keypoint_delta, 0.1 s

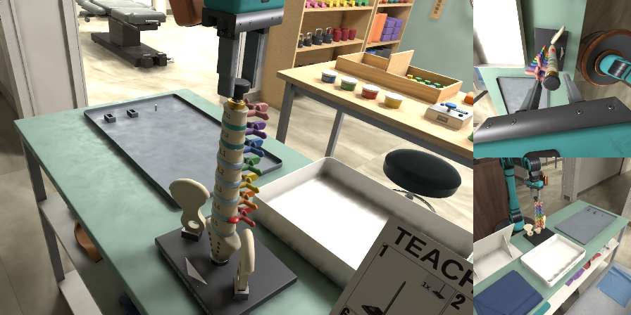R 18 154 449, 0 100 0, -56 0 -83, 43. Camera 1268, 5 52 85, 99 -10 0

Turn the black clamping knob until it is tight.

R499500501491500483513501515
